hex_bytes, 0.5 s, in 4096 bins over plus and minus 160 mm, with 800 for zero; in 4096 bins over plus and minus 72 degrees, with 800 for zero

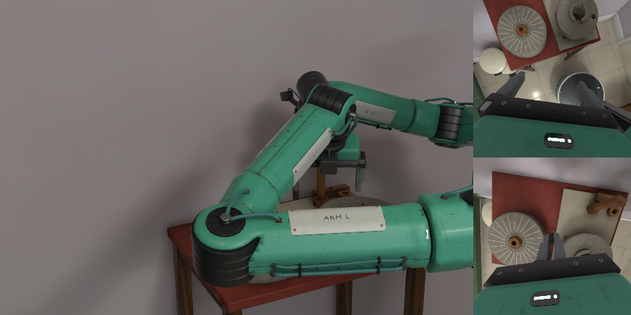R 120 733 1747, -20 96 21, 73 0 68, 9. L 160 637 1419, 3 90 42, 100 1 -9, 110. Camera 921, -1 38 93, 100 3 0

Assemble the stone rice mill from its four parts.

73722F825800800800FED7F67F97FD800800800000
